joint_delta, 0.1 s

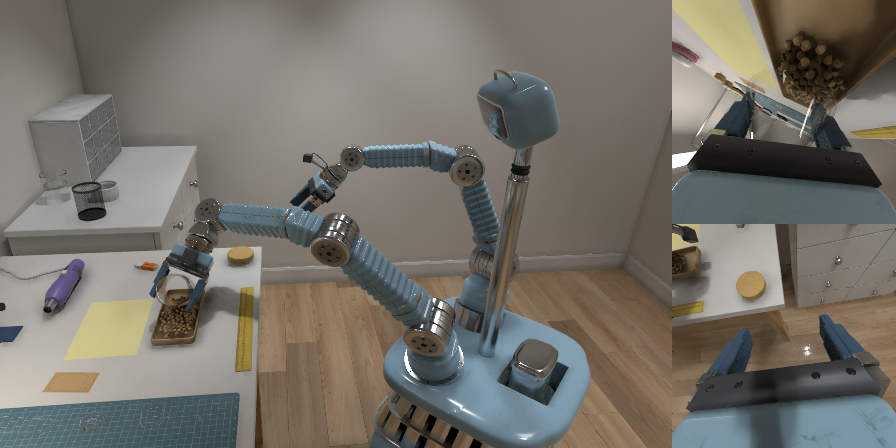R joints -66 33 -33 78 12 41 164, 537 180 118, 50 51 -70, 72 -69 1, 94. L joints 16 29 -5 59 -70 84 116, 505 640 60, -21 77 -60, -81 -48 -34, 78. Torso joints 252. Camera -384 1166 738, 55 -71 -44, -78 -62 2

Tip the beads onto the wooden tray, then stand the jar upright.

L483519501473500520499490
